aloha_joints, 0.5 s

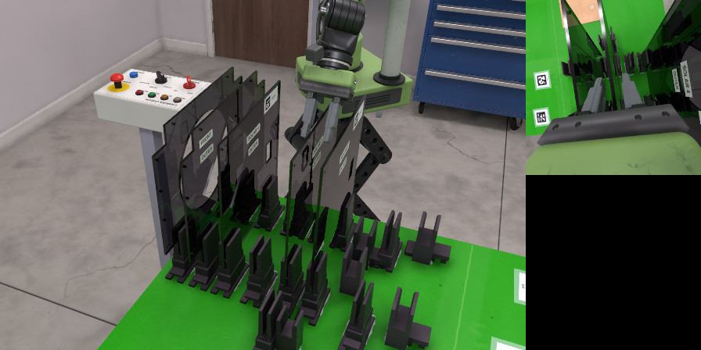R joints -69 49 -25 59 -15 39 -155, 372 535 335, 40 39 -83, 71 -71 1, 32. Torso joints 299. Camera 790 1294 832, -31 -76 -57, -93 38 0
[-1.206, 0.862, -0.444, 1.029, -0.258, 0.683, -2.698, 0.34, 0.299]

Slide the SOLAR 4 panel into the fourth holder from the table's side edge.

[-1.197, 0.828, -0.438, 0.984, -0.272, 0.759, -2.692, 0.36, 0.299]
